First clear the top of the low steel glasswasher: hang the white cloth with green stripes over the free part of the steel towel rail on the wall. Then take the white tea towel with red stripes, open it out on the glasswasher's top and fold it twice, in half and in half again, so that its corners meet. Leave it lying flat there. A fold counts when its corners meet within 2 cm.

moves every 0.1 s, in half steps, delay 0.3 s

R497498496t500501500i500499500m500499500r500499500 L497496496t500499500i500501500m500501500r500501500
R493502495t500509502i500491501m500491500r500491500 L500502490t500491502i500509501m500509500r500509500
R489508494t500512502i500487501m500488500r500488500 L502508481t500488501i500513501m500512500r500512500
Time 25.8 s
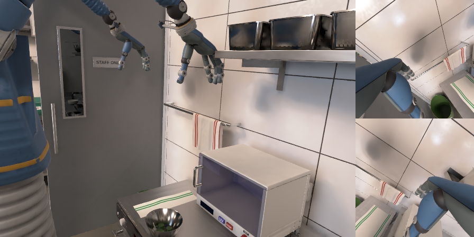C513 R523518538500600500584500554153t526483696i537667699m507668700r478668694e420396461 L433512647500600500416500446153t526517696i537333699m507332700r478331694e325387581

R478520494t500515501i500487500m500488500r500488500 L509524464500502500500t500485501i500513500m500512500r500512500
R470534492t500511500i500488500m500488500r500488500 L515538444t500488500i500512500m500512500r500512500
R459550490t500509499i500488500m500488500r500488500 L521556422500504500500t500488500i500512500m500512500r500512500
R450562485t500511500i500487500m500488500r500488500 L527568409502504500500t500488500i500513500m500512500r500512500
R444568485t500512500i500488500m500488500r500488500 L531576400500506500500t500488500i500512500m500512500r500512500
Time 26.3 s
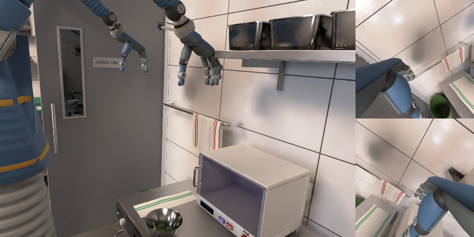C513 R520522537500600500584500554125t527500698i537649700m507652700r478653694e419395462 L435516642500600499415500447124t527500698i537351700m507348700r478347694e328387579

R442568485t500512500i500488500m500488500r500488500 L531576398500506500500t500489500i500512500m500512500r500512500
R444568487t500510500i500488500m500488500r500488500 L530576396500506500500t500490500i500512500m500512500r500512500
R442568487t500509500i500488500m500488500r500488500 L529576398500506500500t500491500i500512500m500512500r500512500
R442570487t500510500i500488500m500488500r500488500 L529578398498506500500t500491500i500512500m500512500r500512500
R442568487t500509500i500488500m500488500r500488500 L531576398498506500500t500491500i500512500m500512500r500512500
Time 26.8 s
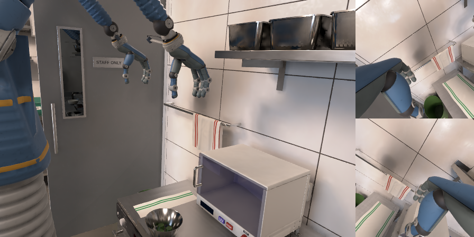C513 R509537535501600500584499554087t527517698i537629700m507632700r478632694e416396466 L442533620500600500414500450086t527482698i537371700m507368700r478368694e341391569

R441568489t500509500i500495500m500489500r500489500 L529578398498506498500t500491500i500505500m500511500r500511500
R441568489t500509500i500496500m500495500r500495500 L529578398500506498500t500491500i500504500m500505500r500505500
R441570489498500502500t500499500i500499500m500499500r500497500 L529576400500506498500t500501500i500501500m499500500r500503500
R443570489t500506499i500493499m500497499 L529576402t500494499i500507499m500503499
R447576490t500504500i500499500m500498500 L527582409498504498500t500496500i500501500m500502500
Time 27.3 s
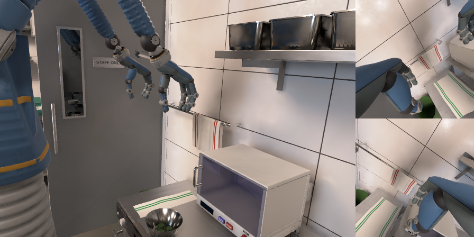C513 R496554532501600500584499554057t527531698i537615700m507615700r478615694e416399473 L449552597499600500412500453056t527468698i537385700m507385700r478385694e357399556

R455584491t500505500 L522590424498504498500t500491499i500503500m500502500
R466596494t500507499i500498500m500498500 L513600444498504498500t501483497i500508499m500505499e571578500
R477608498t501516497i500492499m500495499 L508610468t500501500i500498500m500501500e573584526
R486618501t500499500i500501500m500501500 L501618485500502498500m500499500e570590555
R492624502t499494501m500502500 L499624496t499509502m500497501e567598582
